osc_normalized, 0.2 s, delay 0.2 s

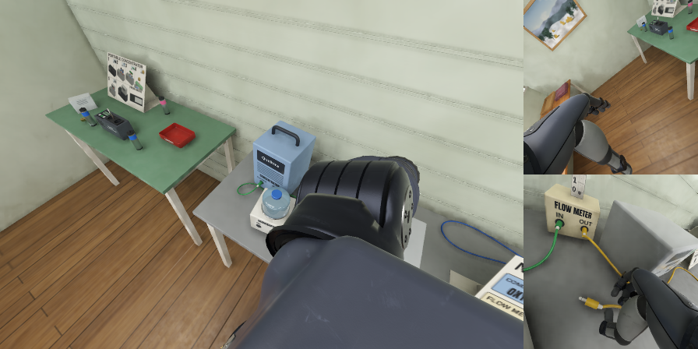R 88 -486 36, 14 -21 -97, -77 -64 3, 12, tips 17 28 106, 17 66 107, 6 43 74, -10 40 66, -21 39 60. L 430 218 573, 0 0 -100, -100 0 0, 96, tips 15 12 123, 21 -106 124, 4 -106 125, -13 -107 122, -28 -104 102. Base. Head -58 50. Camera 91 -65 845, 34 -55 -77, -85 -53 0

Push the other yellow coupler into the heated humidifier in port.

[0.016, -0.014, -0.026, -0.001, -0.003, 0.010, 0.74, 0.000, 0.000, 0.000, 0.000, 0.000, 0.000, 0.000, 0.000, 0.000, 0.000, 0.000, 0.000, 0.000, 0.000, 0.000, 0.000, 0.000, 0.000, 0.000, 0.000, 0.000, -1.00, 0.000, 0.000, 0.000, 0.000, 0.000, 0.000, 0.000, 0.000, 0.000, 0.000, 0.000, 0.000, 0.000, 0.000, 0.000, 0.000, 0.000, 0.000, 0.000, 0.000]
